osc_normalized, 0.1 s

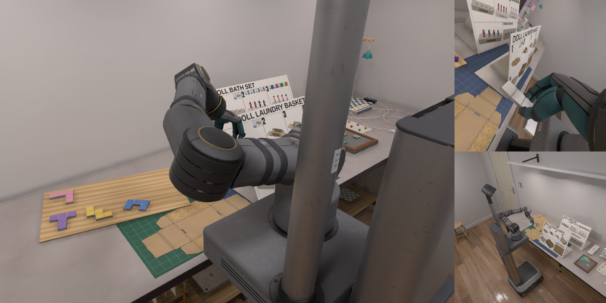R 329 -5 251, 0 0 -100, -8 -100 0, 18, tips 12 23 104, 17 54 105, 3 54 105. Base. Camera -275 481 636, 69 -55 -46, -62 -78 1

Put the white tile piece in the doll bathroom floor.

[-0.002, 0.001, 0.001, 0.000, 0.000, 0.000, 0.91, 0.000, 0.000, 0.000, 0.000, 0.000, 0.000, 0.000, 0.000, 0.000, -0.016, -0.160, -0.001]
